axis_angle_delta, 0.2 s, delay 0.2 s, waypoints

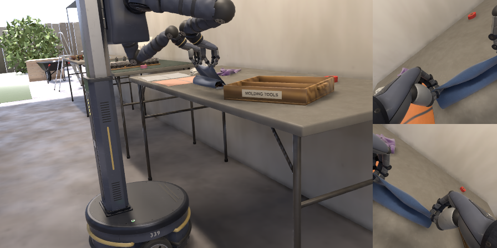R 420 -100 919, 9 7 -99, 100 -3 9, 0, tips 16 45 122, 21 56 125, 4 55 124, -12 52 121, -28 54 109. L 441 88 905, 8 -7 -99, -100 3 -9, 0, tips 17 -43 122, 21 -57 125, 4 -55 124, -12 -52 122, -28 -54 109. Base. Camera -418 -1678 1086, 39 89 -25, 91 -42 -8

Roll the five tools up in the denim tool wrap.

right position: -1.9 0.0 -1.6; rotation: -0.02 -1.00 0.00 2.0; gripper: 0.0; thumb: 0.1 0.8 -0.4; index: 0.0 -0.8 -0.3; middle: 0.0 -0.1 0.0; ring: 0.0 0.1 0.0; little: 0.0 0.1 0.0
left position: -1.5 0.1 -1.1; rotation: -0.04 -1.00 0.01 2.1; thumb: 0.0 -0.9 -0.3; index: -0.1 0.9 -0.3; middle: 0.0 0.2 -0.1; ring: 0.0 -0.1 0.0; little: 0.0 -0.1 0.0
base: 0.0 0.0 0.0
